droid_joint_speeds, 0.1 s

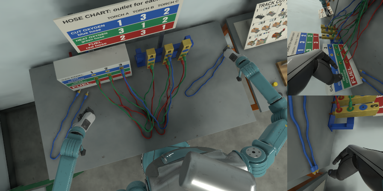R joints 44 64 -47 87 43 -30 -25, 605 -468 101, 51 -50 -70, 73 69 4, 10, tips 15 29 124, 15 65 125, 6 43 75. L joints 100 98 -88 126 86 -43 -45, 449 400 255, 57 30 -77, -47 88 0, 10, tips 15 -29 124, 16 -65 125, 6 -44 74. Torso joints 349. Base. Camera 269 159 1274, 18 -6 -98, -27 -96 0

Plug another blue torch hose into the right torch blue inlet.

[-0.06, -0.03, 0.03, -0.05, -0.01, 0.05, -0.03, 0.89, 0.000, 0.000, 0.000, 0.000, 0.000, 0.000, 0.000, 0.000, 0.000, 0.00, -0.01, 0.00, -0.01, -0.01, 0.00, 0.00, 0.89, 0.000, 0.000, 0.000, 0.000, 0.000, 0.000, 0.000, 0.000, 0.000, 0.001, 0.000, 0.000, 0.00]
